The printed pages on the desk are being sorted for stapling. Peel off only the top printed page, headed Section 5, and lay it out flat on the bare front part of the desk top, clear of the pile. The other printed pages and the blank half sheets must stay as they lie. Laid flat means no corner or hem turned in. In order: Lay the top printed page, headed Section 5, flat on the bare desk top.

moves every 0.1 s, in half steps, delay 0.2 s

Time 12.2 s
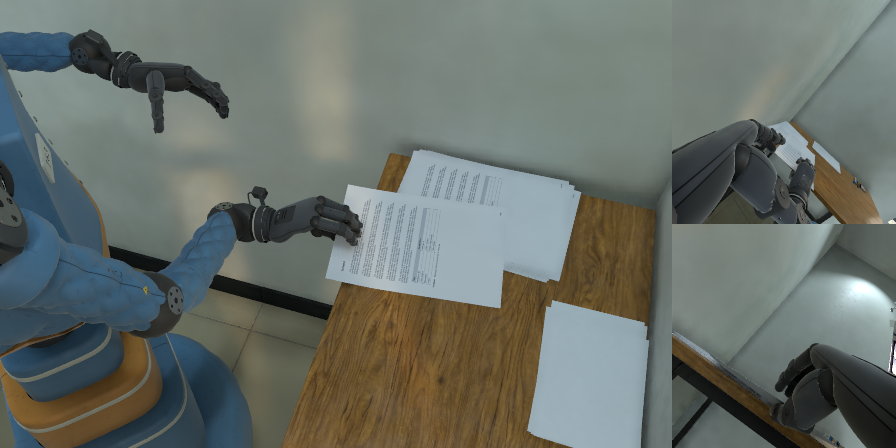C553 R502747435586549487549413491014t517530624i525560625m506562625r486561621e432710376 L435708469548529417414495449096t517513622i529394624m506393625r482393621e314699506

R498490498t500505500i499494500m500494500r500494500
R498490498t499505500i499493500m500494500r501494500
R498490498t499505500i499493499m500494500r501494500
Rt500505500m500494500r501494500
Rt500506500m500494500r500495500
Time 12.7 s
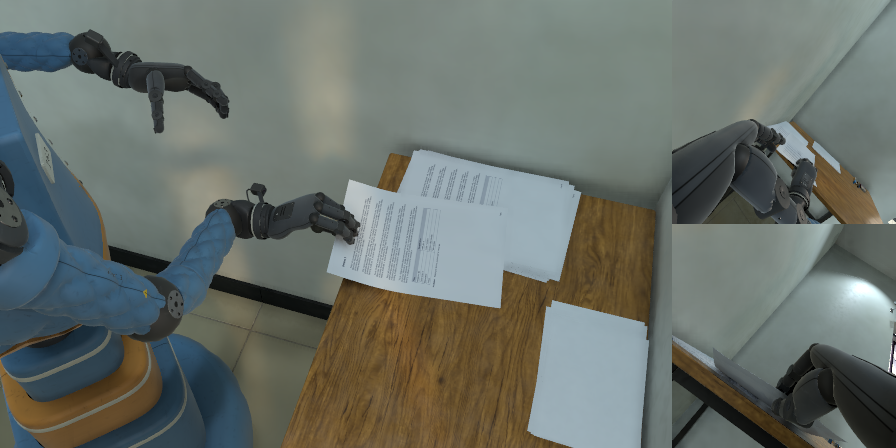C553 R502745435586550487549413491000t517536624i524551625m506553625r487553621e432710374 L435708469548529417414495449096t517513622i529394624m506393625r482393621e314699506

Rt500504499m500497499
Rt501509497i500494498m500496497
Rt501512496i499492497m500494496
Rm500494497
hold
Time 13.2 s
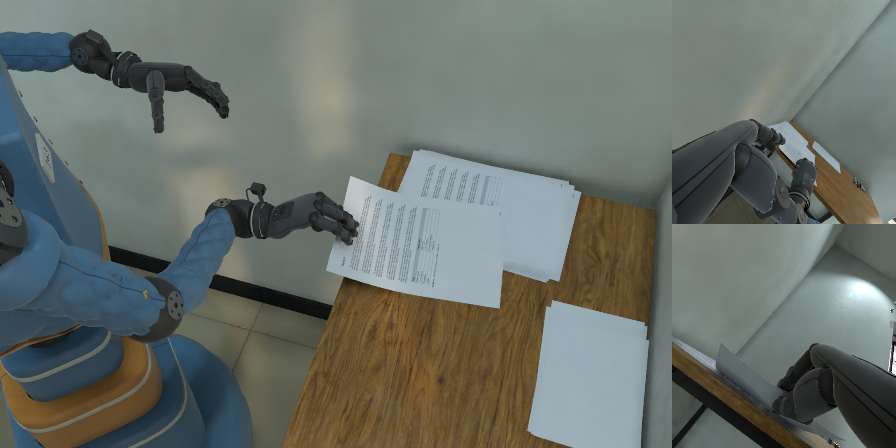C553 R502745435586549487549413491000t517536625i524550625m506552626r487548621e432710374 L435708469548529417414495449096t517513622i529394624m506393625r482393621e314699506

hold
hold
R502482498
R506466495
R512446495503500508500
